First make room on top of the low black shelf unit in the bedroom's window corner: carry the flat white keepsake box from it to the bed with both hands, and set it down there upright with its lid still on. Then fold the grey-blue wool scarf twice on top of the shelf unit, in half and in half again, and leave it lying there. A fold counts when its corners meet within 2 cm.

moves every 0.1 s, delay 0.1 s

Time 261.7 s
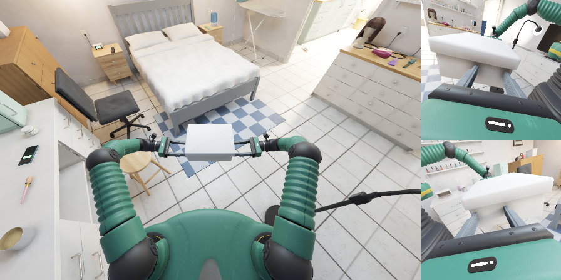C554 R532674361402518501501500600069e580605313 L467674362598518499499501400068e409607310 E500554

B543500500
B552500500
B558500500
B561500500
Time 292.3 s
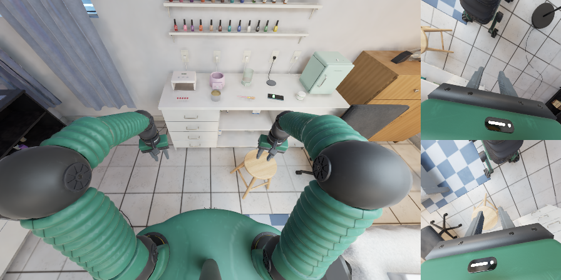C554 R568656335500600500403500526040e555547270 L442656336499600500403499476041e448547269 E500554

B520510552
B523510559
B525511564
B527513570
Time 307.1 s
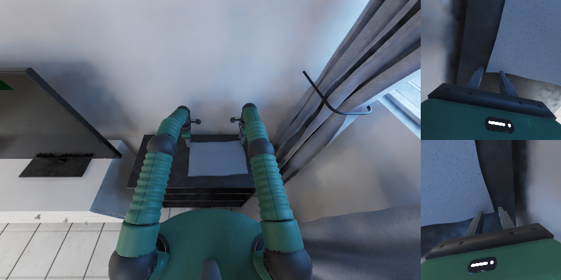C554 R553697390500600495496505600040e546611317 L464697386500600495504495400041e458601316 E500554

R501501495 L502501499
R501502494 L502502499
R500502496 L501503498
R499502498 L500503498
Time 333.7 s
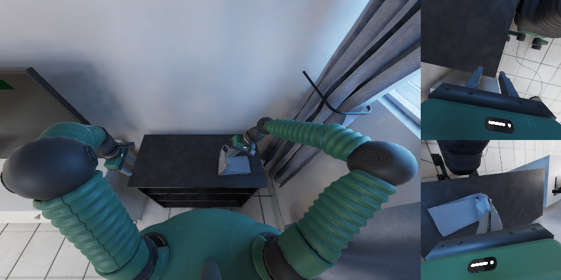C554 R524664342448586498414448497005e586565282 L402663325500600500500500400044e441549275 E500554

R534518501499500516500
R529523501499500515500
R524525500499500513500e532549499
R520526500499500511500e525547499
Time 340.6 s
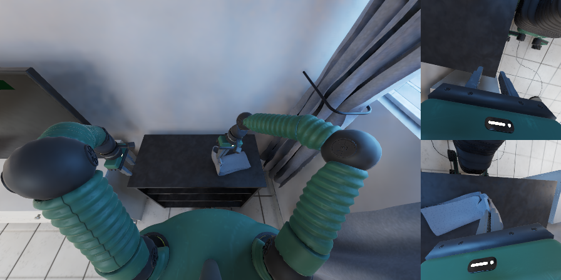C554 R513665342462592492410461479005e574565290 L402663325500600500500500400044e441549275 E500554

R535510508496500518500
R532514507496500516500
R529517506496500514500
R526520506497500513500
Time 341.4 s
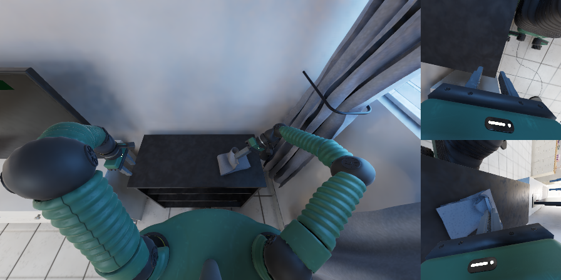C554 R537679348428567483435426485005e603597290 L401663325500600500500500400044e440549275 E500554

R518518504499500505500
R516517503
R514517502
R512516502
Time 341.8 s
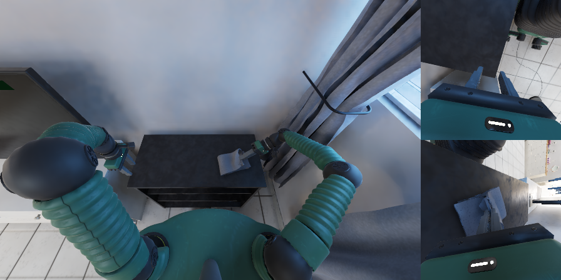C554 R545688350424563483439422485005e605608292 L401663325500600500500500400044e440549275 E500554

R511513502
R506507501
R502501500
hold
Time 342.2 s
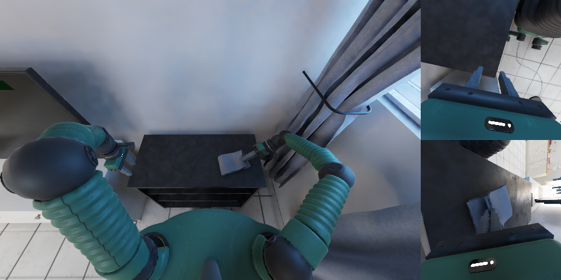C554 R549693350424563482439422485005e604613293 L401663325500600500500500400044e440549275 E500554

R499498499500500501500
hold
hold
hold
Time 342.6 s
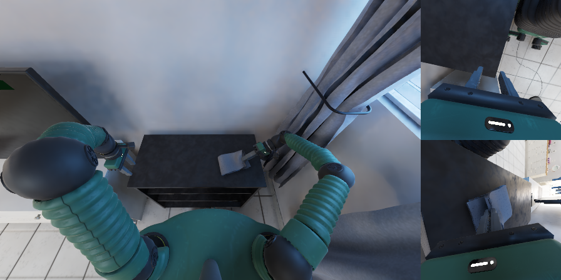C554 R549692351424562482439422485005e604613293 L401663325500600500500500400044e440549275 E500554

hold
R499498499
R498498499
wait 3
R501500500
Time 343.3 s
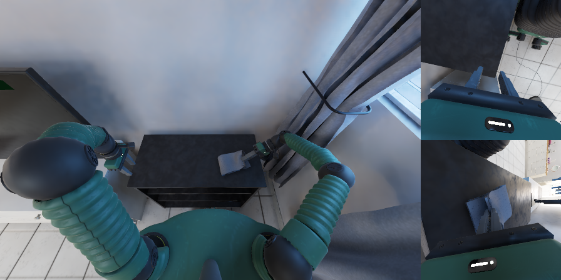C554 R548692351424562482439422485005e604613293 L401663325500600500500500400044e440549275 E500554

R501502500500500500520
R500501499
R498498499
R498495499
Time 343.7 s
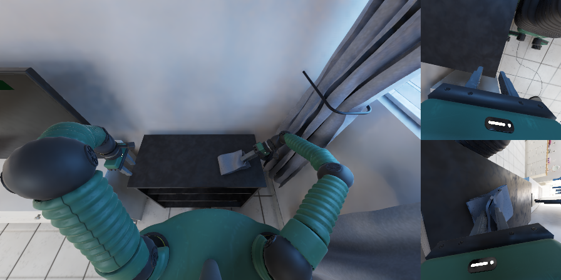C554 R549693351424562482440422486025e604614293 L401663325500600500500500400044e440549275 E500554

R498495498
R497496498
R497496499
hold
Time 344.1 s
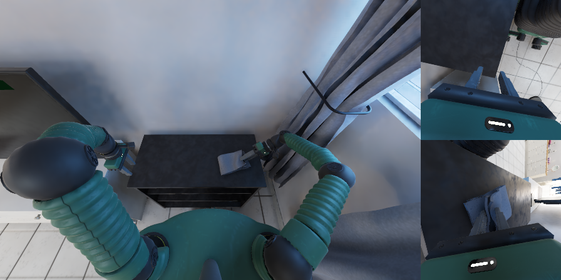C554 R548692350424562482439422486025e604613293 L401663325500600500500500400044e440549275 E500554

hold
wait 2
R508492501
R515484503500500499509e502496496
R517479506501500496500
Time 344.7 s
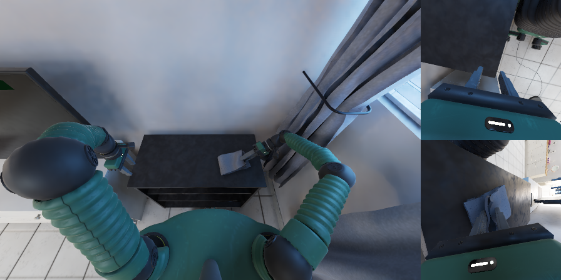C554 R550690351424562482439422486025e605612292 L401663325500600500500500400044e440549275 E500554

R514477508502500491516
R506478510503500487500
R498481511504500484513
R495482510504500483500
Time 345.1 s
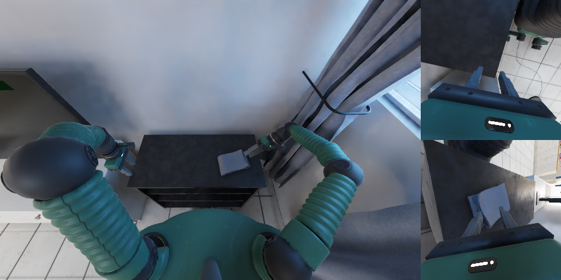C554 R554682354432571484431430484046e603603293 L401663325500600500500500400044e440549275 E500554

R495482510504500483513
R496482510504500483500
R496482511504500482511
R496482510505501483500
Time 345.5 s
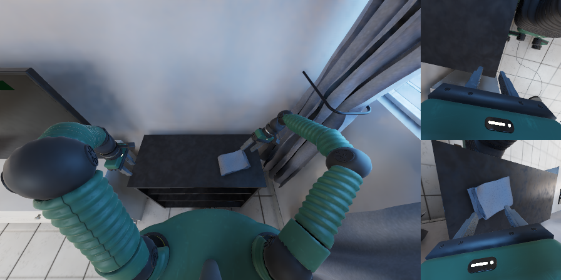C554 R553675359452587489415451481072e595588294 L401663325500600500500500400044e440549275 E500554

R496483509504500485505
R498486507503500488500
R498490504502500492500
R499495501501500496500
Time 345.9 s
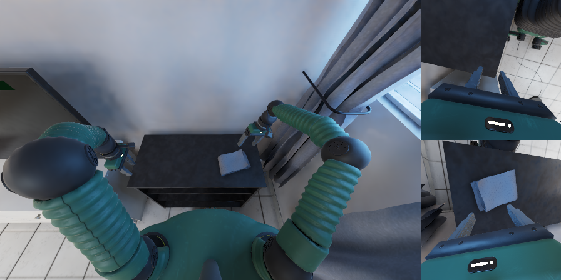C554 R552668364474596494406473479088e584577295 L402663325500600500500500400044e441549275 E500554

hold
hold
hold
hold
hold
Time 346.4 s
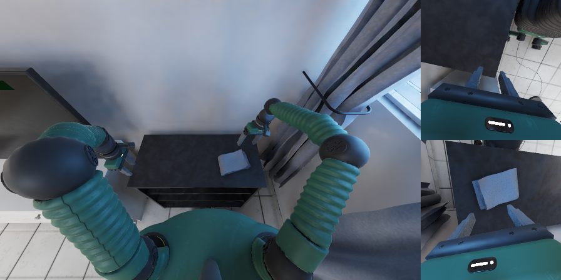C554 R552668364476597494405475479088e583576295 L402663325500600500500500400044e440549275 E500554

R501499499
hold
hold
hold
R500500498499504499500
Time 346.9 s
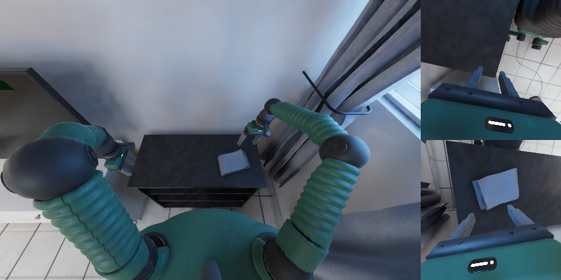C554 R552668364476597494405475479088e583577295 L402663325500600500500500400044e440549275 E500554

R500502497498509498500
R499503496498513497500
R499504496498516497500
R499504495497517497500e496497500
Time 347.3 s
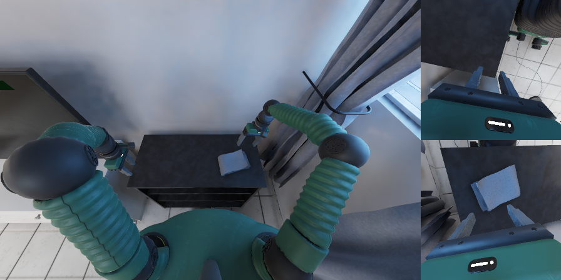C554 R552670363478598495403478494088e582575295 L402663325500600500500500400044e440549275 E500554

R499505495497518496500e495497500
R499505495497518496500
R499504496498518496500
R499505495498518496500
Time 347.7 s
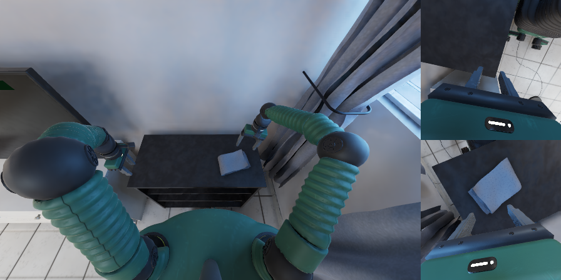C554 R551672362482598496404484521088e579573295 L402663325500600500500500400044e440549275 E500554

R499505495498518496500
R499505495498518497500
R499504496499518497500
R500504496499518497500
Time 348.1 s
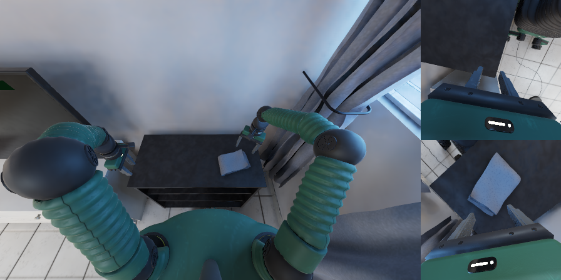C554 R551675360487599497412490547088e575570295 L402663325500600500500500400044e441549275 E500554

R500505495499518497500
R499505495499518497500
R499504495499518496500
R499505495499518496500
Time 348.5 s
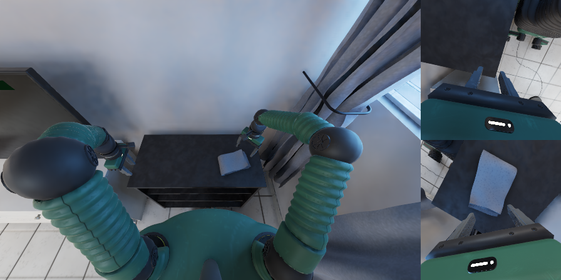C554 R551678358491600498428494569088e571568294 L402663325500600500500500400044e440549275 E500554

R499505496499518497500
R500504495500518497500
R500504495500518497500e493498501
R499505495500518497500e493499501
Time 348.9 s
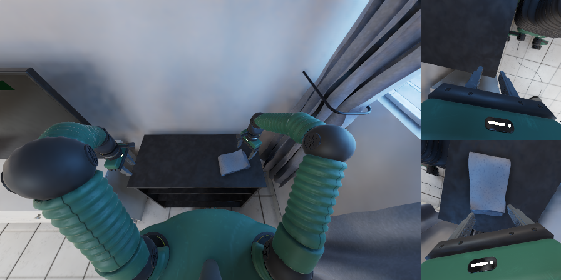C554 R550681357495600499449498586088e566567295 L402663325500600500500500400044e441549275 E500554

R499506495500518497500
R500507496501516497500
R501510497501514498500
R503514498500508499500
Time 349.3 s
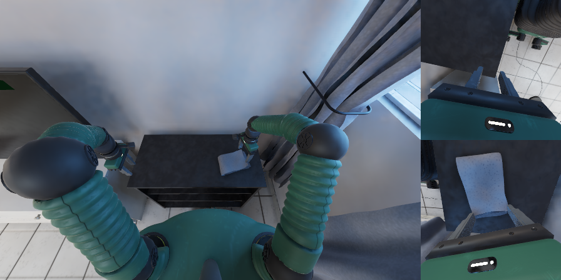C554 R550685355500600500475500597088e562566296 L402663325500600500500500400044e441549275 E500554

R505517500
R505515500
R505511500
R505509500
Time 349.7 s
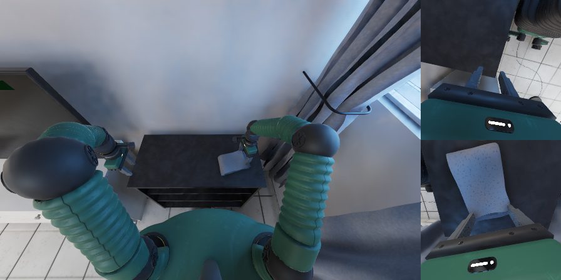C554 R552691355500600500478500597088e562569298 L402663325500600500500500400044e440549275 E500554

R505508500
R504508500
R504507500
hold
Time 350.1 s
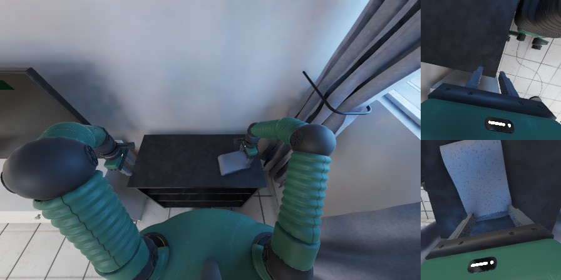C554 R553695356500600500477500597088e563572300 L402663325500600500500500400044e441549275 E500554

R501500499
hold
hold
R501501499
R501502499
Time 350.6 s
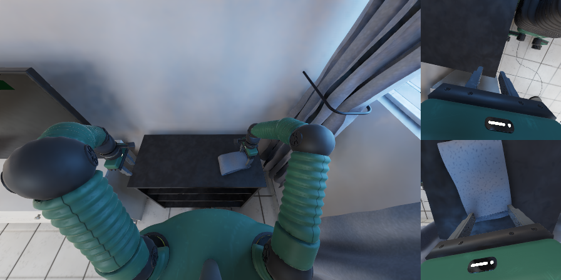C554 R554696356500600500477500597088e563573301 L402663325500600500500500400044e441549275 E500554

hold
R500500500
hold
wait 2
R501491499
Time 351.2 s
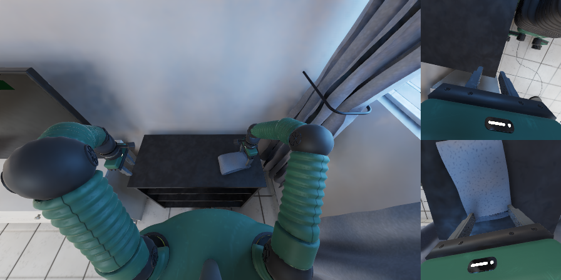C554 R554697356500600500477500597088e563573301 L402663325500600500500500400044e441549275 E500554

R501482499501501500500
R502475499
R504471500
R509467502
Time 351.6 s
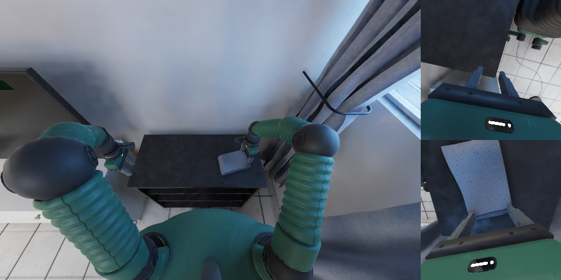C554 R554691356500600501478499598088e563569298 L402663325500600500500500400044e441549275 E500554

R515466504e508490488
R518466505e510492489
R518468505
R514475503
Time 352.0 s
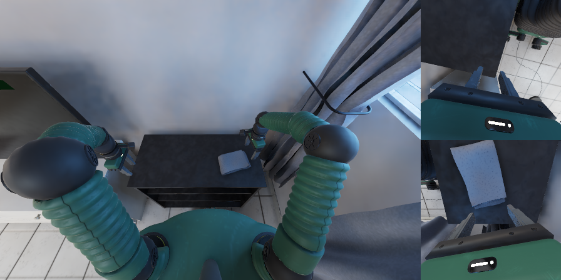C554 R560677358500600501478499598088e566564292 L402663325500600500500500400044e441549275 E500554

R509484501
R505491501
hold
hold
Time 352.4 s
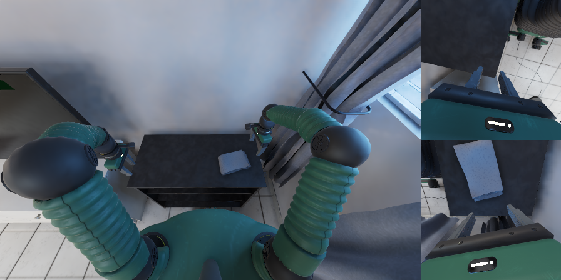C554 R564669359500600501478499598088e567562290 L402663325500600500500500400044e441549275 E500554

hold
R495508496501499500503
R490519494501498500507
R485529492502497500500
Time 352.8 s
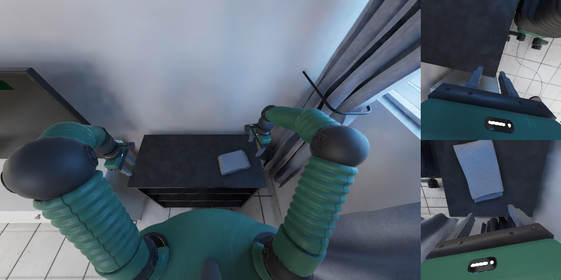C554 R562672358500600501477499597095e566562290 L402663325500600500500500400044e440549275 E500554

R483535491502497500500
R486533492502497500500
R492527494
R497520497
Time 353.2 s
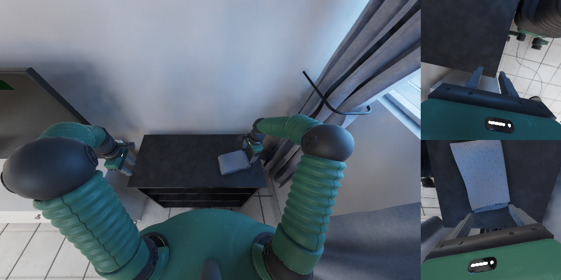C554 R556686355500600503473497596095e565565294 L402663325500600500500500400044e441549275 E500554

R502515499
R503512500
R503510500
R502509500
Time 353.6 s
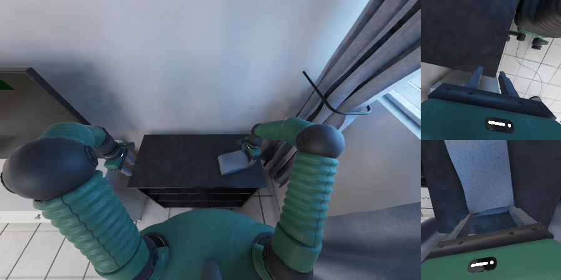C554 R557694355500600503473497596095e564569298 L402663325500600500500500400044e441549275 E500554

R502507500
R502504499
hold
hold
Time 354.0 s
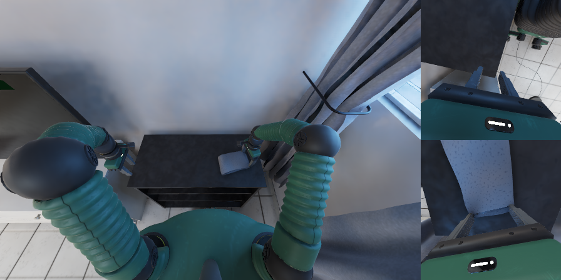C554 R557697355500600503473497596095e565571299 L402663325500600500500500400044e441549275 E500554

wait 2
R500499499
R500501499
R500502499
R501503499
R501503499
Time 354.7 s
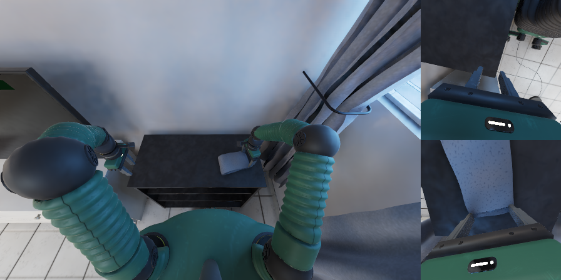C554 R557697355500600503473497596095e565572300 L402663325500600500500500400044e441549275 E500554

hold
R501502499
R501503500
R501504499
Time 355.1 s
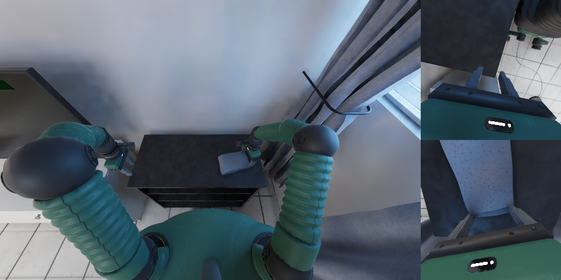C554 R557698356500600503473497596095e565572300 L402663325500600500500500400044e441549275 E500554

hold
hold
R501504499
hold
R501504499
hold
R501505499
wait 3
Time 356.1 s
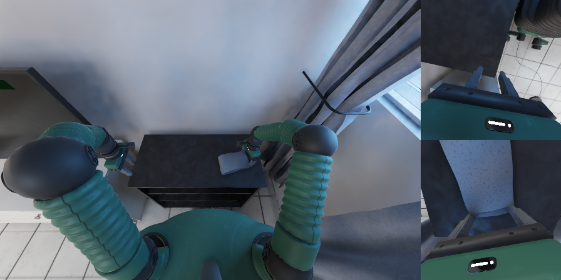C554 R558698356500600503473497596095e565573301 L402663325500600500500500400044e441549275 E500554

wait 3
R501492500
R501485499
R501479499
R502473499
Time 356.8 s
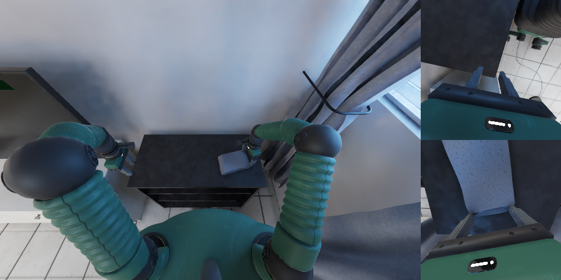C554 R557694355500600503473497596095e565571299 L402663325500600500500500400044e441549275 E500554

R505466501
R509463503499501501500
R513463505498503500500
R514465505498503500500
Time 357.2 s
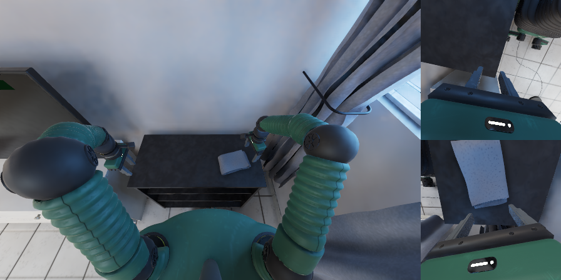C554 R561678357500600503475497597095e565563292 L402663325500600500500500400044e441549275 E500554

R512472503498502500500
R509480502
R504490501
R501496500500501500500
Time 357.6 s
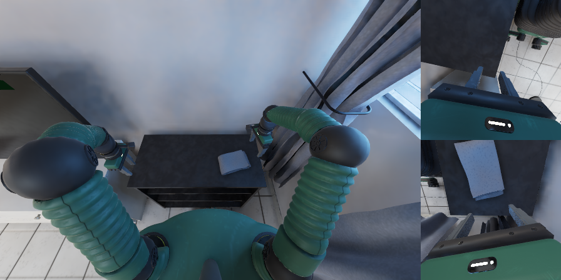C554 R565670358500600501477499597095e566562290 L402663325500600500500500400044e441549275 E500554

hold
hold
hold
hold
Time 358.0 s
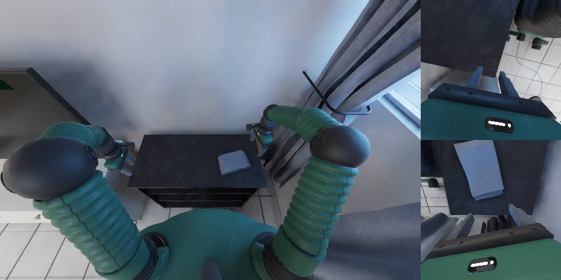C554 R565669358500600501478499597095e566561290 L402663325500600500500500400044e441549275 E500554

hold
hold
hold
hold
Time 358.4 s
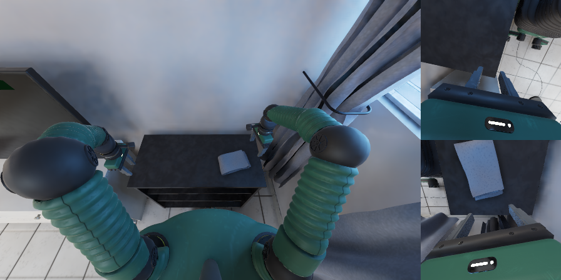C554 R565670358500600501478499597095e566561290 L402663325500600500500500400044e441549275 E500554

hold
hold
hold
hold
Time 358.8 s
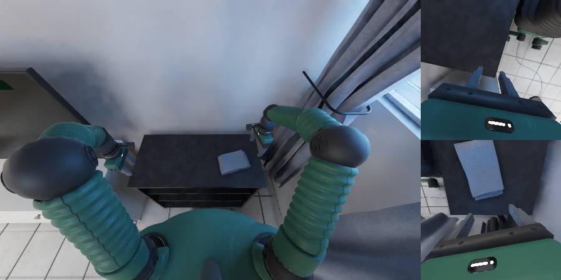C554 R565670358500600501478499597095e566561290 L402663325500600500500500400044e441549275 E500554

done
